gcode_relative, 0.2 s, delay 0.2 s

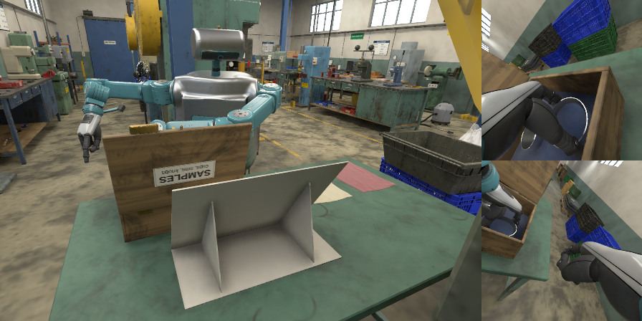R 418 -386 159, 0 0 -100, 100 -2 0, 0, tips 33 78 95, 29 110 121, 6 40 64. L 508 -172 51, 1 0 -100, -99 15 -1, 90, tips 16 8 124, 21 -98 127, 4 -95 125. Base. Camera 1240 193 502, -92 -6 -38, -8 100 2

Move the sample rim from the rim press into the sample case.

T2 G91 G1 X-0.5 Y-0.2 Z-2.9 A0.0 B0.0 C0.0 S74.7
